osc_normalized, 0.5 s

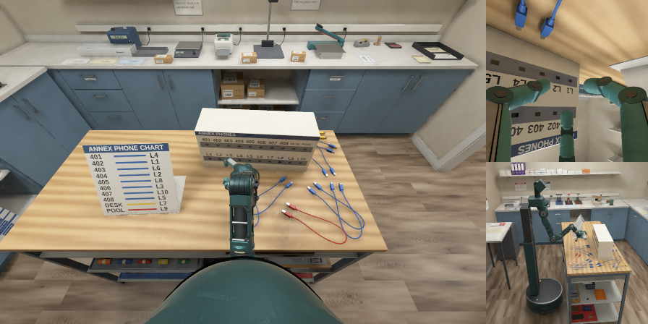R 567 49 121, 65 47 -60, -32 88 35, 51, tips 0 -34 153, 29 17 152, -30 17 153. Base. Head 0 50. Camera 107 0 731, 64 0 -77, 0 -100 0

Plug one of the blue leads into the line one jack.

[0.019, -0.071, -0.118, -0.197, 0.056, -0.472, 0.31, 0.000, 0.000, 0.000, 0.000, 0.000, 0.000, 0.000, 0.000, 0.000, 0.000, 0.000, 0.000, 0.000, 0.000]
